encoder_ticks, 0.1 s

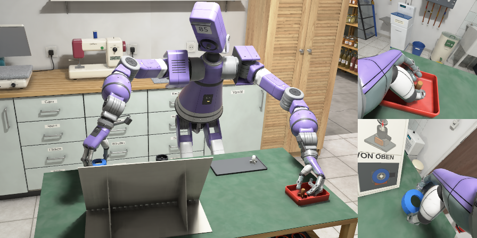R joints -37 124 38 57 -93 48 -122, 601 -587 958, 0 0 -100, 62 -78 0, 52, tips 16 13 124, 24 81 125, 6 79 125, -10 43 56. L joints 98 31 -85 49 74 -20 71, 768 188 856, 33 -65 -69, -86 -50 6, 30, tips 15 -24 124, 24 -69 125, 6 -69 125, -10 -40 65. Torso joints 402. Base. Camera 1862 -552 1650, -90 20 -38, 20 98 2
1632,3457,2481,2697,989,2598,663,52,16,13,124,24,81,125,6,79,125,-10,43,56,3165,2401,1081,2601,2891,1818,2851,30,15,-24,124,24,-69,125,6,-69,125,-10,-40,65,402,0,0,2048

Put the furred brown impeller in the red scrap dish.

1633,3457,2481,2698,988,2598,664,37,16,27,123,23,75,125,7,73,123,-10,43,56,3171,2417,1082,2622,2883,1809,2862,30,15,-23,124,24,-70,125,6,-69,125,-10,-40,66,402,0,0,2048
